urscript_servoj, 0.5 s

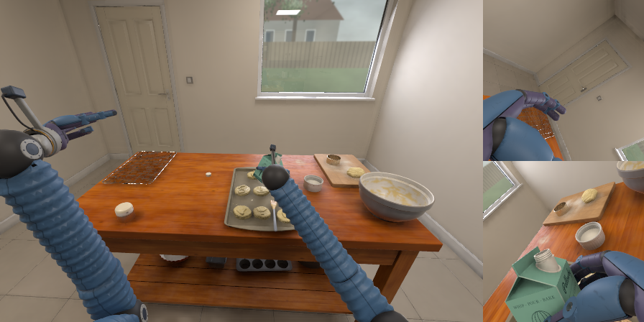R joints 44 13 -34 104 -9 -86 138, 881 -64 142, 83 45 -33, 33 -87 -36, 76, tips 15 -2 142, 22 89 142, 6 88 143, -11 89 137. L joints 42 8 24 136 14 -91 93, 648 429 430, 89 -46 9, -46 -86 22, 116, tips 15 27 139, 24 -111 142, 6 -111 142, -9 -31 71. Torso joints 350. Camera 109 7 567, 89 5 -44, 5 -100 0
servoj([0.7618, 0.2294, -0.5888, 1.8221, -0.1487, -1.5009, 2.4081]) # right
rq_move(88) # right
set_thumb([0.015, -0.002, 0.142]) # right
set_index([0.022, 0.089, 0.142]) # right
set_middle([0.006, 0.088, 0.143]) # right
set_ring([-0.011, 0.089, 0.137]) # right
servoj([0.7375, 0.1319, 0.4236, 2.3787, 0.2420, -1.5940, 1.6162]) # left
rq_move(0) # left
set_thumb([0.015, 0.027, 0.139]) # left
set_index([0.024, -0.111, 0.142]) # left
set_middle([0.006, -0.111, 0.142]) # left
set_ring([-0.009, -0.031, 0.071]) # left
set_torso([0.350])

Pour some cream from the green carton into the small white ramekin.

servoj([0.7903, 0.2294, -0.4095, 1.7134, -0.0160, -1.5553, 2.4602]) # right
rq_move(120) # right
set_thumb([0.015, 0.028, 0.144]) # right
set_index([0.021, 0.062, 0.138]) # right
set_middle([0.006, 0.071, 0.139]) # right
set_ring([-0.011, 0.082, 0.137]) # right
